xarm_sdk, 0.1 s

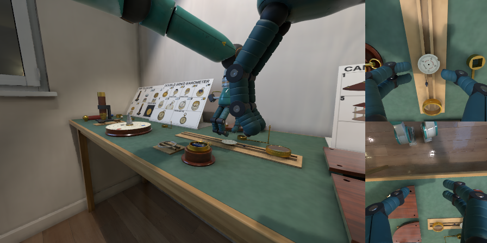R 319 26 133, 0 0 -100, 15 99 0, 63, tips 0 -41 145, 12 39 146, -12 39 147. L 607 162 40, -1 1 -100, 96 -29 -1, 49, tips 0 34 130, 12 -32 131, -12 -32 131. Base. Camera 169 51 154, 82 54 -17, 55 -83 0
right.set_servo_cartesian([319.2, 26.0, 133.2, 180.0, 0.0, 171.1])
right.set_gripper_position(422)
right.move_thumb(0.0, -40.5, 145.4)
right.move_index(11.5, 38.9, 146.3)
right.move_middle(-11.5, 39.4, 146.6)
left.set_servo_cartesian([607.4, 162.1, 40.4, -179.6, -0.3, 73.2])
left.set_gripper_position(328)
left.move_thumb(0.0, 33.7, 130.1)
left.move_index(11.5, -32.1, 130.7)
left.move_middle(-11.5, -32.1, 130.7)
base.move(0.0, 0.0, 0.0)

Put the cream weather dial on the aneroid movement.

right.set_servo_cartesian([319.1, 26.0, 133.0, 180.0, -0.1, 171.1])
right.set_gripper_position(427)
right.move_thumb(0.0, -41.0, 145.3)
right.move_index(11.5, 39.8, 146.3)
right.move_middle(-11.5, 39.7, 146.6)
left.set_servo_cartesian([613.0, 160.9, 37.4, -180.0, 0.0, 80.7])
left.set_gripper_position(327)
left.move_thumb(0.0, 33.7, 130.0)
left.move_index(11.5, -31.4, 130.7)
left.move_middle(-11.5, -31.3, 130.6)
